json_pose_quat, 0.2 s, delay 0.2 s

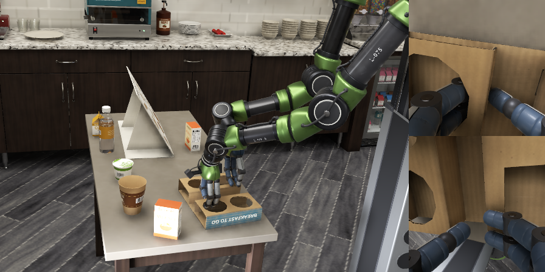R 409 -99 68, -10 32 -94, 30 -89 -34, 13, tips 0 -15 146, 12 15 147, -12 15 147. L 505 -12 29, -6 20 -98, 32 -92 -20, 0, tips 0 19 143, 12 3 145, -12 2 144. Base. Camera 670 1297 811, -9 -92 -38, -100 7 6
{"right": {"position": [0.409, -0.099, 0.068], "rotation": [0.171, -0.972, -0.156, 0.025], "gripper": 0.013, "thumb": [0.000, -0.015, 0.146], "index": [0.012, 0.015, 0.147], "middle": [-0.012, 0.015, 0.147]}, "left": {"position": [0.505, -0.012, 0.029], "rotation": [0.102, -0.981, -0.166, 0.013], "gripper": 0.000, "thumb": [0.000, 0.019, 0.143], "index": [0.012, 0.003, 0.145], "middle": [-0.012, 0.002, 0.144]}, "base": [0.000, 0.000, 0.000]}

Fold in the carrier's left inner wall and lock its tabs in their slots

{"right": {"position": [0.407, -0.100, 0.053], "rotation": [0.171, -0.972, -0.156, 0.028], "gripper": 0.043, "thumb": [0.000, -0.016, 0.146], "index": [0.012, 0.043, 0.152], "middle": [-0.012, 0.046, 0.152]}, "left": {"position": [0.504, -0.013, 0.027], "rotation": [0.103, -0.981, -0.165, 0.016], "gripper": 0.037, "thumb": [0.000, 0.039, 0.145], "index": [0.012, -0.021, 0.146], "middle": [-0.012, -0.024, 0.146]}}
